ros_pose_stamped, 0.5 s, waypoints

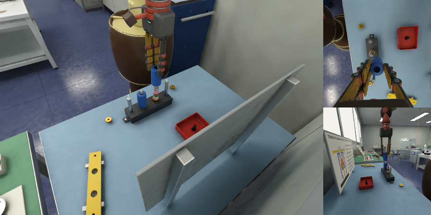R 446 -270 1052, 1 -1 -100, 99 -15 1, 35. Camera 785 -570 1377, -46 45 -76, 67 74 4
pose: {position: {x: 0.4463, y: -0.2698, z: 1.0522}, orientation: {x: 0.759, y: 0.651, z: 0.000, w: 0.007}}
gripper: {position: 0.0346}

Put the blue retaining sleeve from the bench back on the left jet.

pose: {position: {x: 0.4282, y: -0.2528, z: 1.0294}, orientation: {x: 0.720, y: 0.693, z: -0.003, w: 0.001}}
gripper: {position: 0.0260}
